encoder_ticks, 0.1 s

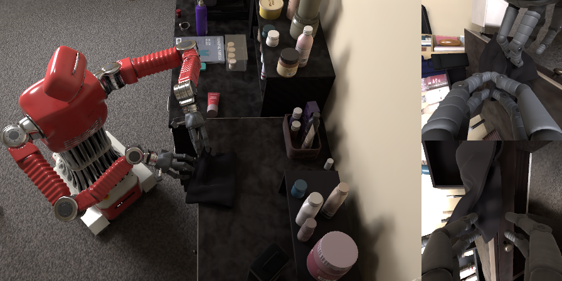R joints 89 7 -65 100 -155 64 44, 674 180 3, 70 59 -40, -31 -26 -92, 48, tips 18 -32 146, 18 32 146, -18 32 147, -18 -32 146. L joints 126 63 -84 111 -100 56 -152, 689 237 107, 73 -36 -57, -51 26 -82, 0, tips 19 3 147, 18 -6 148, -18 -9 148, -18 6 148. Torso joints 134. Camera 1248 -284 1300, -39 40 -83, 72 70 0
3064,2124,1308,3184,288,2779,2554,48,18,-32,146,18,32,146,-18,32,147,-18,-32,146,3486,2767,1097,3313,912,2682,316,0,19,3,147,18,-6,148,-18,-9,148,-18,6,148,134

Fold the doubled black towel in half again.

3069,2104,1307,3147,290,2764,2546,47,18,-32,146,18,32,146,-18,32,146,-18,-32,146,3490,2767,1091,3313,913,2679,316,0,19,-23,130,18,31,121,-18,31,122,-18,-32,121,134
